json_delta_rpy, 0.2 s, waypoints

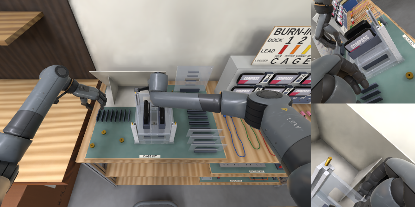R 650 13 195, 3 2 -100, 100 9 3, 2, tips 17 36 123, 24 54 125, 6 54 125, -13 52 120. L 554 286 211, -1 0 -100, -17 99 0, 33, tips 17 -22 124, 26 -71 124, 6 -71 124, -15 -71 121. Base. Head -1 52. Camera 125 -1 775, 62 -1 -78, -1 -100 0

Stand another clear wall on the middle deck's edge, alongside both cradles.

{"right": {"position": {"x": -0.5, "y": 0.0, "z": -0.1}, "rotation": {"roll": 0.0, "pitch": 0.1, "yaw": 0.5}, "grip": 0.04, "thumb": {"thumb_x": 0.0, "thumb_y": -0.7, "thumb_z": -0.1}, "index": {"index_x": 0.0, "index_y": 0.7, "index_z": 0.0}, "middle": {"middle_x": 0.0, "middle_y": 2.0, "middle_z": 0.0}, "ring": {"ring_x": 0.0, "ring_y": 0.8, "ring_z": -0.1}}, "left": {"position": {"x": 0.1, "y": 0.3, "z": -0.1}, "rotation": {"roll": 0.0, "pitch": 0.0, "yaw": -0.5}, "grip": 0.35, "thumb": {"thumb_x": 0.1, "thumb_y": -0.1, "thumb_z": 0.0}, "index": {"index_x": 0.3, "index_y": 1.4, "index_z": 0.0}, "middle": {"middle_x": 0.0, "middle_y": 0.9, "middle_z": 0.0}, "ring": {"ring_x": -0.2, "ring_y": 0.0, "ring_z": 0.0}}, "base": {"forward": 0.8, "left": 0.0, "turn_left": 0.0}, "head": {"pan": 0.4, "tilt": -0.2}}
